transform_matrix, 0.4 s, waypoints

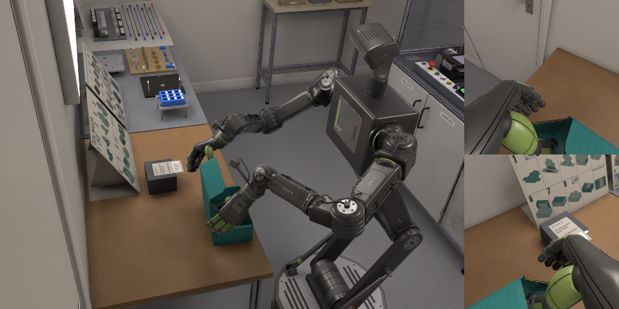R 591 -134 162, 37 52 -77, 65 -74 -18, 54, tips 15 12 124, 21 81 125, 4 82 125, -13 82 121, -27 84 109. L 591 110 161, 35 -53 -77, -66 -73 19, 54, tips 15 -13 125, 21 -81 125, 4 -81 125, -12 -81 121, -28 -84 109. Base. Camera 908 1225 1278, -25 -76 -60, -96 28 4
right matrix: 0.667 0.647 0.369 0.591 0.432 -0.740 0.515 -0.134 0.606 -0.185 -0.774 0.162; gripper: 0.054; thumb: 0.015 0.012 0.124; index: 0.021 0.081 0.125; middle: 0.004 0.082 0.125; ring: -0.013 0.082 0.121; little: -0.027 0.084 0.109
left matrix: 0.663 -0.660 0.354 0.591 -0.443 -0.726 -0.526 0.110 0.604 0.192 -0.774 0.161; gripper: 0.054; thumb: 0.015 -0.013 0.125; index: 0.021 -0.081 0.125; middle: 0.004 -0.081 0.125; ring: -0.012 -0.081 0.121; little: -0.028 -0.084 0.109
base: 0.000 0.000 0.000

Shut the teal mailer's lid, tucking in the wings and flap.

right matrix: 0.561 0.771 0.301 0.590 0.544 -0.618 0.568 -0.155 0.624 -0.154 -0.766 0.172; gripper: 0.057; thumb: 0.015 0.011 0.124; index: 0.021 0.083 0.126; middle: 0.004 0.083 0.125; ring: -0.012 0.084 0.121; little: -0.027 0.086 0.109
left matrix: 0.553 -0.783 0.287 0.589 -0.551 -0.601 -0.579 0.132 0.625 0.162 -0.763 0.170; gripper: 0.057; thumb: 0.015 -0.011 0.124; index: 0.021 -0.083 0.126; middle: 0.004 -0.083 0.125; ring: -0.013 -0.083 0.122; little: -0.028 -0.086 0.109
